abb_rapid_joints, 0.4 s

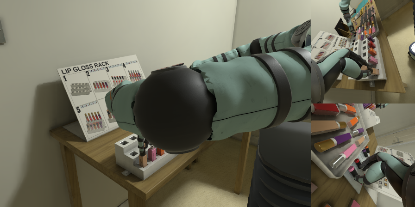R joints 47 70 -58 84 116 -38 -64, 551 -331 43, 35 -11 -93, 31 95 0, 25, tips 13 21 104, 18 59 105, 4 58 105. L joints 75 61 -80 98 118 -48 -24, 490 137 102, 0 1 -100, -22 98 1, 9, tips 13 -26 104, 19 -48 106, 3 -48 105. Torso joints 249. Base. Camera 224 652 466, 37 -85 -37, -92 -40 0
T_ROB_R: MoveAbsJ [47.2,69.7,-58.1,84.5,115.9,-38.3,-63.5], vmax, fine, tool0;
T_ROB_R: g_MoveTo 24.9;
T_ROB_R: Set_thumb [13.1,20.9,104.4];
T_ROB_R: Set_index [17.6,58.7,105.2];
T_ROB_R: Set_middle [3.8,58.2,105.1];
T_ROB_L: MoveAbsJ [74.6,61.3,-80.2,98.1,117.8,-47.6,-24.2], vmax, fine, tool0;
T_ROB_L: g_MoveTo 9.2;
T_ROB_L: Set_thumb [12.9,-26.1,104.5];
T_ROB_L: Set_index [19.2,-47.7,106.2];
T_ROB_L: Set_middle [2.6,-48.2,105.4];
Set_torso [248.9];
Set_base [0.0,0.0,0.0];

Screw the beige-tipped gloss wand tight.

T_ROB_R: MoveAbsJ [47.2,69.7,-58.1,84.5,115.9,-38.2,-63.5], vmax, fine, tool0;
T_ROB_R: Set_thumb [12.9,21.0,104.5];
T_ROB_R: Set_index [17.6,58.9,105.7];
T_ROB_R: Set_middle [3.7,58.6,105.1];
T_ROB_L: MoveAbsJ [74.0,49.3,-73.0,77.5,145.6,-86.1,-60.7], vmax, fine, tool0;
T_ROB_L: g_MoveTo 0.0;
T_ROB_L: Set_thumb [13.7,-40.8,99.7];
T_ROB_L: Set_index [17.3,-36.6,102.1];
T_ROB_L: Set_middle [3.2,-43.9,103.6];
Set_base [0.0,0.1,0.0];
